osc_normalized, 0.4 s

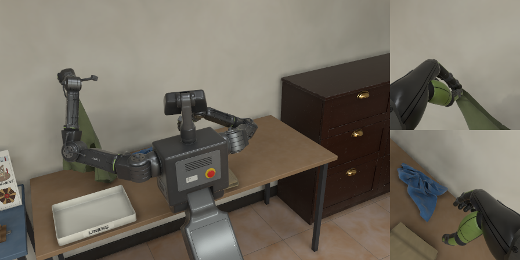R 443 -142 244, 18 3 -98, 97 17 18, 70, tips 15 4 125, 21 90 126, 4 89 125, -13 90 121, -28 92 108. L 594 373 589, 71 1 -71, -70 -4 -71, 0, tips 17 -37 124, 21 -50 126, 7 -48 126, -13 -47 121, -28 -49 109. Base. Camera -1234 488 1166, 82 -34 -45, -41 -91 -6

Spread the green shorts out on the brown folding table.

[0.000, 0.000, 0.000, 0.000, 0.000, 0.000, -0.48, 0.000, 0.000, 0.000, 0.000, 0.000, 0.000, 0.000, 0.000, 0.000, 0.000, 0.000, 0.000, 0.000, 0.000, 0.000, -0.072, -0.020, 0.369, 0.015, -0.096, -0.132, 1.00, 0.000, 0.000, 0.000, 0.000, 0.000, 0.000, 0.000, 0.000, 0.000, 0.000, 0.000, 0.000, 0.000, 0.000, 0.000, 0.000, 0.000, 0.000]
